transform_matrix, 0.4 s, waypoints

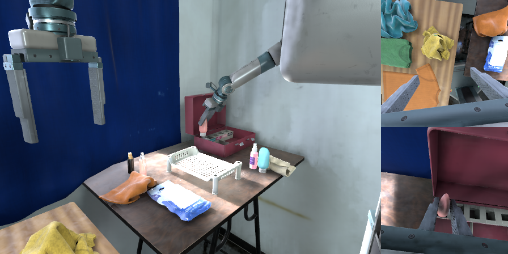R 609 -637 146, 55 -15 -82, -26 -96 0, 27. L 483 199 343, 0 0 -100, 0 -100 0, 128. Base. Camera 70 455 461, 47 -84 -27, -87 -49 1
right matrix: 0.791 -0.263 0.553 0.609 -0.216 -0.965 -0.150 -0.637 0.573 -0.001 -0.820 0.146; gripper: 0.027
left matrix: 1.000 0.001 -0.002 0.483 0.001 -1.000 0.001 0.199 -0.002 -0.001 -1.000 0.343; gripper: 0.128
base: 0.000 0.000 0.000

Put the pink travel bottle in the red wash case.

right matrix: 0.789 -0.264 0.555 0.615 -0.215 -0.965 -0.153 -0.639 0.576 0.001 -0.818 0.132; gripper: 0.022
left matrix: 1.000 0.000 -0.001 0.483 0.000 -1.000 0.001 0.199 -0.001 -0.001 -1.000 0.343
